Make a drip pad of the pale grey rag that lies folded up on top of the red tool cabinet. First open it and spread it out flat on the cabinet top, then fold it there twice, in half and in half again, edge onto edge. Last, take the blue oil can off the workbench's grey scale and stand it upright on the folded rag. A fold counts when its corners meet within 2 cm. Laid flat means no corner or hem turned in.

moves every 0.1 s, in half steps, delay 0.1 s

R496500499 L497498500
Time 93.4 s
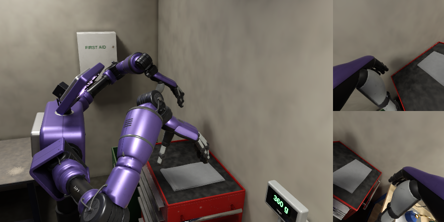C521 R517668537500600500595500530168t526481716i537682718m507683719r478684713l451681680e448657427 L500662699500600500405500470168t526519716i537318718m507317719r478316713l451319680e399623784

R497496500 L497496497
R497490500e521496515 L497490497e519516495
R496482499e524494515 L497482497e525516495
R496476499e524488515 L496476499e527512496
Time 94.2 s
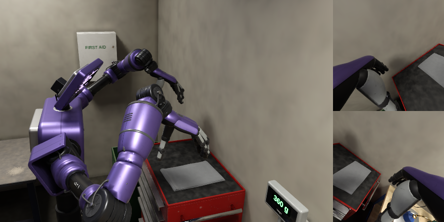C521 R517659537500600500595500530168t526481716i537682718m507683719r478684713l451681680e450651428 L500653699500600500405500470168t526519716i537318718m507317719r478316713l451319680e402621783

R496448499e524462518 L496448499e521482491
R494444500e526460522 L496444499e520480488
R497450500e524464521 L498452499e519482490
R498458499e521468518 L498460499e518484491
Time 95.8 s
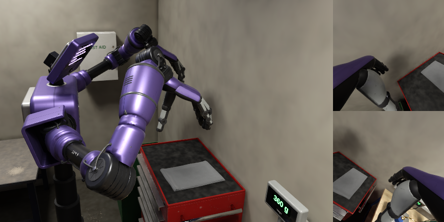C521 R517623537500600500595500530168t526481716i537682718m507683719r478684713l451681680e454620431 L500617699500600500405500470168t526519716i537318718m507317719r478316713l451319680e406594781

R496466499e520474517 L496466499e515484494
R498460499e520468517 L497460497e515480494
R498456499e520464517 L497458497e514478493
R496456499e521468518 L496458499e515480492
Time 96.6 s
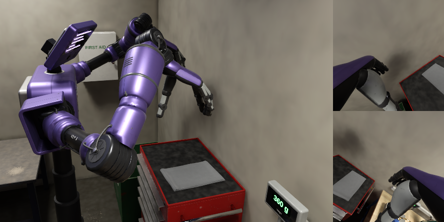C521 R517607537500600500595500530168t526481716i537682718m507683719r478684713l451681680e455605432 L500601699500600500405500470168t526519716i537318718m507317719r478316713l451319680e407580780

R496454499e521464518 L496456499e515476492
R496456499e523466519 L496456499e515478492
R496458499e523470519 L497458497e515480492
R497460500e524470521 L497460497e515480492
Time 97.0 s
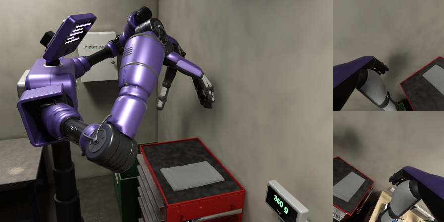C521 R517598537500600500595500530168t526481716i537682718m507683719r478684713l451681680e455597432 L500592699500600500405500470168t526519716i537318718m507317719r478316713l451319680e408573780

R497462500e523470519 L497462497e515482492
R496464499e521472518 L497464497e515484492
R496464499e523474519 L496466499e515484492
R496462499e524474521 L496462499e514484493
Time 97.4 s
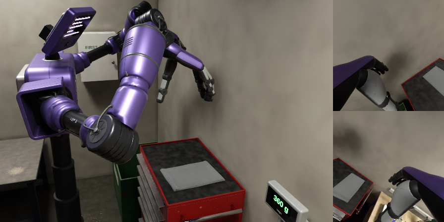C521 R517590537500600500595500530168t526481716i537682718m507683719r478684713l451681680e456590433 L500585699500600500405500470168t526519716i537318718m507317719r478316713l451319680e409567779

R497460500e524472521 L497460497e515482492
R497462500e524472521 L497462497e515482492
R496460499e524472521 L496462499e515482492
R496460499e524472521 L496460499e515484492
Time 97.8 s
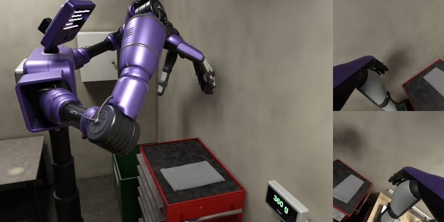C521 R517582537500600500595500530168t526481716i537682718m507683719r478684713l451681680e457583433 L500576699500600500405500470168t526519716i537318718m507317719r478316713l451319680e410560779

R496462499e524474521 L496462499e515484492
R496464499e524474521 L496464499e515484492
R496462499e526474522 L497464497e518486491
R498460499e524472521 L497462497e519486490
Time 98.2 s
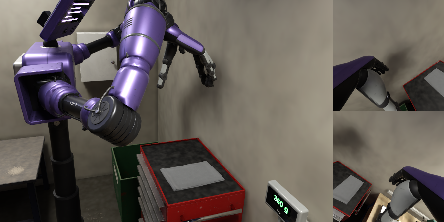C521 R517574537500600500595500530168t526481716i537682718m507683719r478684713l451681680e458576434 L500569699500600500405500469168t526519716i537318718m507317719r478316713l451319680e412555778

R497466500e521472518 L495466496e516486493
R496474499e523482519 L495474496e515494492
R496480499e526494522 L497482497e517504489
R496488499e526504525 L497488497e517512489
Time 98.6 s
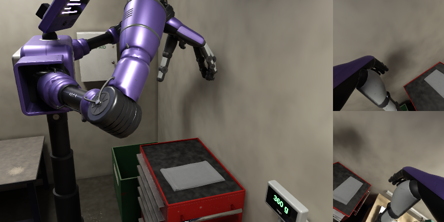C521 R517569537500600500595500530168t526481716i537682718m507683719r478684713l451681680e458571434 L500563699500600500405500470168t526519716i537318718m507317719r478316713l451319680e413551777

Re526506525 Le515512489
hold
hold
hold
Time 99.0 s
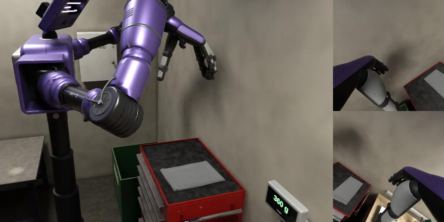C521 R517568537500600500595500530168t526481716i537682718m507683719r478684713l451681680e459571435 L500563699500600500405500470168t526519716i537318718m507317719r478316713l451319680e414552777

hold
R499518504506498500500t500504501i500496501m500496500r500496500l500497502 L501536477500506497500t500496501i500504501m500504500r500504500l500503502e494502508
R501538511512498502500t500511501i500488501m500488500r500488500l500491505 L506574455501510496500t500489501i500512501m500512500r500512500l500509505e480494520
R503550513513498503500t500511501i500487501m500488500r500488500 L507592445501512496500t500489501i500513501m500512500r500512500e480490517
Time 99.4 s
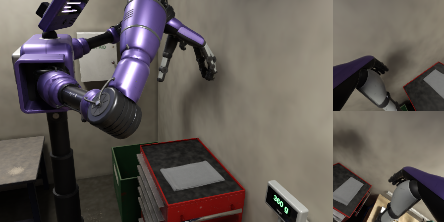C521 R517573539499600503595500531164t526487717i537676720m507678719r478679713l451677682e456574432 L501571695501600501404501473164t527513717i537324720m507322719r478321713l451323682e412550779

R504548511514496502500t500513500i500489500m500488500r500488500l501493504 L508588444497512495500t500487500i500511500m500512500r500512500l500507504e495514509
R501548511514496502500t500512500i500489500m500488500r500488500l501491504 L507588445497512495500t499488500i500511500m500512500r500512500l501509504e513550503
R501544514516498500500t500513500i500489500m500488500r500488500l501490504 L505590447495512493500t500487500i500511500m500512500r500512500l501510504e521564497
R500546516516500500500t500513500i500489500m500488500r500488500l500489504 L505590447497512495500t500487500i500511500m500512500r500512500l500511504
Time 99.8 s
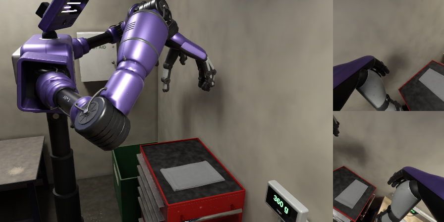C521 R519584542497599512594499534131t526503718i537660720m507661719r478662713l452664688e448578426 L504591683504600502402504482131t526497718i537340720m507339719r478338713l452337688e412553779

R500548513516498500500t500512500i500489500m500488500r500488500l500488503 L507590445497512495500t500488500i500511500m500512500r500512500l500512503
R501548511516498500500t500512500i500489500m500488500r500488500l499488501 L508590444497512495500t500488500i500511500m500512500r500512500l499512501
R504546511516500500500t500511500i500489500m500488500r500488500 L507592445497514495500t500489500i500511500m500512500r500512500
R503546513516500500500t500510500i500489500m500488500r500488500 L505592447497514495500t500490500i500511500m500512500r500512500e519568487
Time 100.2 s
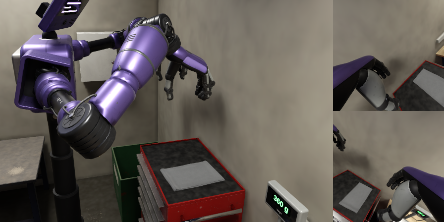C521 R520595546495598521593497536102t526518718i537646720m507646719r478647713l453645692e439580420 L507611671507600501401507491102t526482718i537354720m507354719r478353713l452355693e417566777

R501548514516498500500t500510500i500489500m500488500r500488500l499494499 L507592448497512495500t500490500i500511500m500512500r500512500l499506499e517564486
R501548514516498500500t500509500i500488500m500488500r500488500l500490499e490510494 L505592447497512495500t500491500i500512500m500512500r500512500l500510499e519568487
R501548511516500500500t500509500i500488500m500488500r500488500l500490500 L507592445497512495500t500491500i500512500m500511500r500511500l500510500
R504546511516500500500t500509500i500487500m500488500r500488500l500489500 L508588444498512493500t500491500i500506500m500505500r500505500l500504500
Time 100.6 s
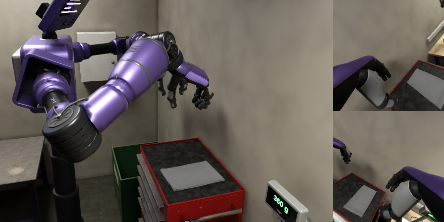C521 R521605551492595530592495538075t526530718i537631720m507631719r478631713l452636691e431579416 L509630660510600499400510500075t526470718i537369720m507369719r478369713l452364691e421577773

R501550511516500500500t500509500i500494500m500489500r500495500l500489500 L505594447498512493500t500501500m500501500r500503500l500504500e511574483
R501550511516500500500t500510500i500494500m500495500r500495500l500496500 L507592448496512492500t500494499i500505499m500503499e509568484
R503548513514500499500t500501500m500499500r500496500l500496500 L507590448497512495500t500498500i500502500m500502500l500502500
R503548513513500500500t501510498i500490498m500497499 L505592447497512495500t500494500i500504500l500501500
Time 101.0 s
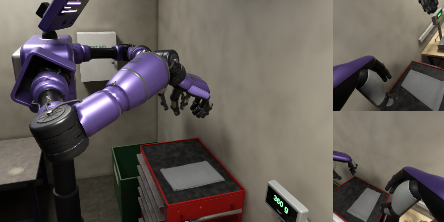C521 R522616554490592539592493539055t527540718i537622720m507621719r478622713l452628691e425579413 L512651649512599499401512510064t526464717i536375719m507373719r478372713l452368691e424589768

R503548513513500500500t500503500i500498500m500499500 L507592445498512493500t501487498i500506499m500503499e505572478
R500550513516500500500t500509499i500496499m500497499 L507592448496512492500t500500501i500499500m499500500e505568473
R500550513516500500500t499499501i500503501m500501501 L508590447496512492500m500499500e502566476
R501550511513500500500 L505592447495510493500t499507501e501568474
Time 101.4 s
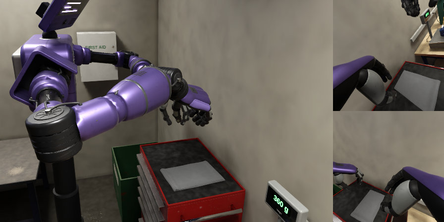C521 R523627559488587547591491541045t527547717i537617719m507619719r478621713l452625691e423578412 L514671638515599497403515519061t527461718i536375719m507374719r478372713l452368691e427601761

R503550513513500500500 L505592447495510493500
R505550512513500500500i500501500 L508592450496512492500
R503550513513500500500 L506590450498512493500e499564467
R500550513513500500500 L496588458497510495500e496558471
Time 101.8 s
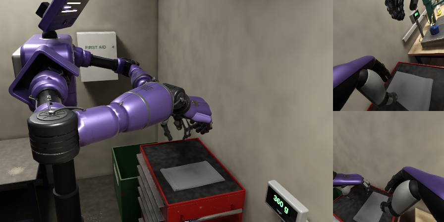C521 R525638563485582555590488542050t526544718i537620720m507620720r478621713l452625691e423580412 L517691627517598496405517527064t526463718i536373719m507373719r478372713l452368691e428614754

R503550513513500500500 L487586468497508497500e490560478
R503550513512500502500 L475578487499504502500e481564489
R501550514513500503500 L462570502501502508500e480552496
R501550514512498502500 L455564510501500511500e483534501
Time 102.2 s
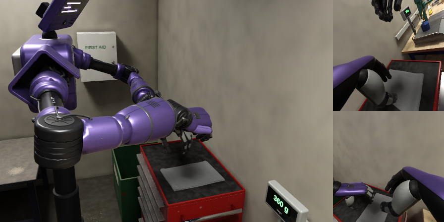C521 R526649567483576562589486542050t526544718i537620719m507620720r478621713l452625691e426584413 L512709623513599496406514531064t526463718i536373720m507373719r478372713l452368691e425625750

R501550514513498500500 L456562512501500511500e487524503
R503550513513500500500 L456562512504500511500e490520499
R501548511512500502500 L458558512504500511500e493518496
R500530506 L472534505502500507500
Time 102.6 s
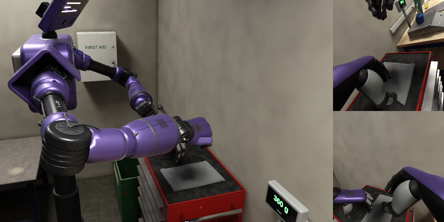C521 R527659571481570569588482543050t526544718i537620719m507620720r478621713l452625691e429591415 L503723626505600498405505531064t526463718i536373720m507373719r478372713l452368691e422630751

hold
L496496499502500501500
hold
hold
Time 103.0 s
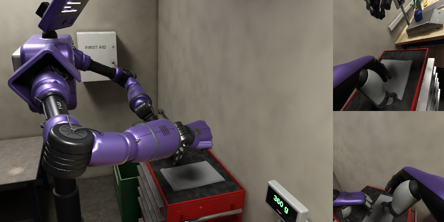C521 R526661571481570569589482543050t526544718i537620719m507620720r478621713l452625691e429592416 L501724627504600499405504531064t526463718i536373720m507373719r478372713l452368691e422630751

hold
R498498496
R497498495 L496496499
hold
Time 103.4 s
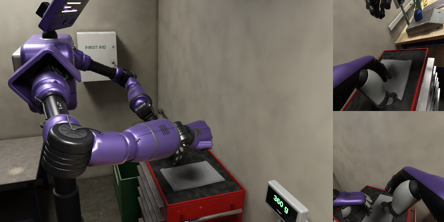C521 R527661571481570569589483542050t526544718i537620719m507620720r478621713l452625691e429591415 L501724627504600499405504531064t526463718i536373720m507373719r478372713l452368691e422630751

hold
R497498497
hold
L496506499
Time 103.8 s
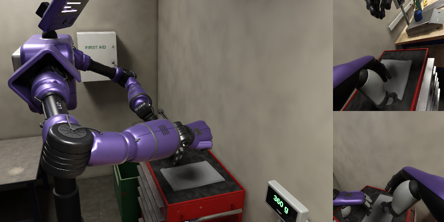C521 R527661571481570569589482542050t526544718i537620719m507620720r478621713l452625691e429591415 L501724627504600499405504531064t526463718i536373720m507373719r478372713l452368691e422630751

L496516499
L496526499
L498528499
L497526500
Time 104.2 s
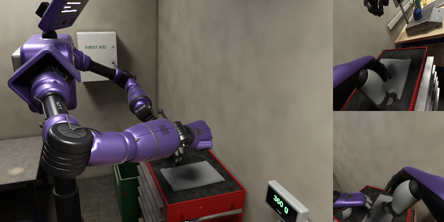C521 R527661571481570569589482542050t526544718i537620719m507620720r478621713l452625691e429591415 L501729626503600499405503531064t526463718i536373720m507373719r478372713l452368691e421633750

L497524500e501508493
L497524500
L497526500
L496520499
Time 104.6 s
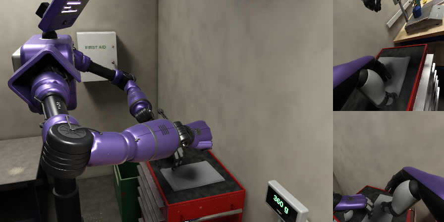C521 R527661570481570569589482542050t526544718i537620719m507620720r478621713l452625691e429591415 L502735626503600499405503531064t526463718i536373720m507373719r478372713l452368691e420635749

hold
hold
hold
hold
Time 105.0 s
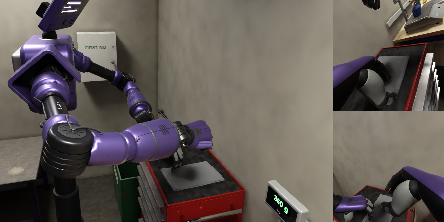C521 R527661571481570569589482542050t526544718i537620719m507620720r478621713l452625691e429591415 L501736626504600499405504531064t526463718i536373720m507373719r478372713l452368691e420636749

L497500500
hold
hold
hold
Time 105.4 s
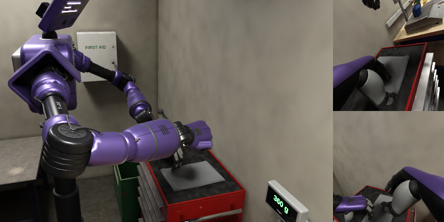C521 R527661571481570569589482542050t526544718i537620719m507620720r478621713l452625691e429591415 L501736626504600499405504531064t526463718i536373720m507373719r478372713l452368691e420636749

L497500500
L497504500
L496508499
L496508499
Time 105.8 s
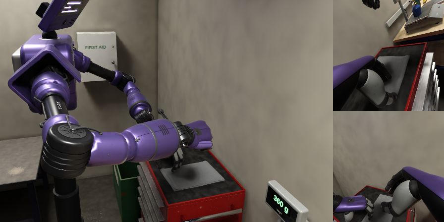C521 R527661571481570569589482542050t526544718i537620719m507620720r478621713l452625691e429591415 L501737627503600499405504531064t526463718i536373720m507373719r478372713l452368691e419637749

L497506500
L498504499
L498504499
hold
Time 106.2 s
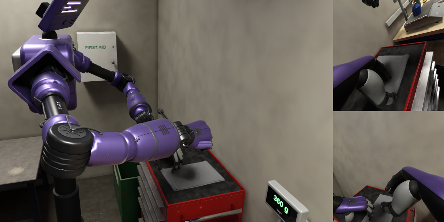C521 R527661571481570569589482542050t526544718i537620719m507620720r478621713l452625691e429591415 L501738626504600499405504531064t526463718i536373720m507373719r478372713l452368691e419638749

hold
L496498499
R497498497
L496500499
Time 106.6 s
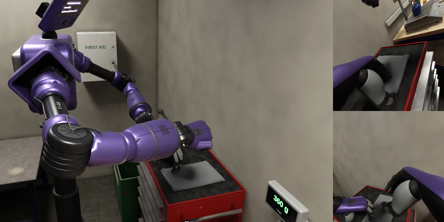C521 R527661571481570569589482542050t526544718i537620719m507620720r478621713l452625691e429591415 L501739626504600499405504531064t526463718i536373720m507373719r478372713l452368691e419638749

L497502500
L497504500
hold
L496504499
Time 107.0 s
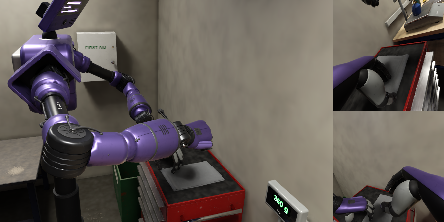C521 R527661571481570569589482542050t526544718i537620719m507620720r478621713l452625691e429591415 L501739627503600499405504531064t526463717i536373720m507373719r478372713l452368691e419638749

hold
hold
hold
Lt500497500i500502500r500506500l500506500
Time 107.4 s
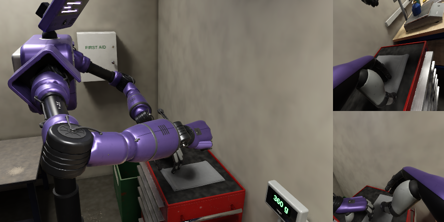C521 R527661571481570569589482542050t526544718i537620719m507620720r478621713l452625691e429591415 L501739627503600499405503531064t526463717i536373720m507373719r478372713l452368691e419638748

Lt501489499i500506499m500502500
Lt502480497i500510498m500505499
L498504499t502479496i500510498m500506499r500502500l500502500
Lt501479495i500512498m500508499r500503500l500503500
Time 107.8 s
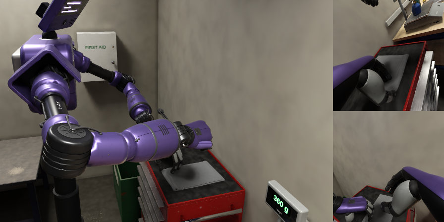C521 R527661571481570569589482542050t526544718i537620719m507620720r478621713l452625691e429591415 L501739627503600499405503531045t527449716i536381718m507376718r478378713l452374691e419638748

L496502499t500489498r500505500l500505500
Lt500498500i500505500m500504500r500506500l500506500
L496504499t499506503i500500501m500502501r500506500l500506500
Lt499508503i500499501r500505500l500505500
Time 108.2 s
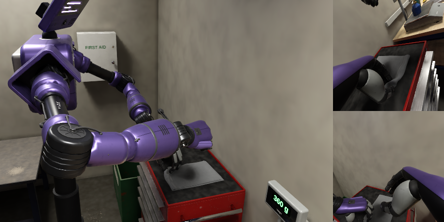C521 R527661571481570569589482542050t526544718i537620719m507620720r478621713l452625691e429591415 L502740626504600499405504531026t528438714i536390717m507383718r478384713l452381691e419639748

Lt499507502i500498501
L494506500t499506502m500501501r500503500l500503500
Lt499506502i500498501
L494508500t499506502r500501500l500501500
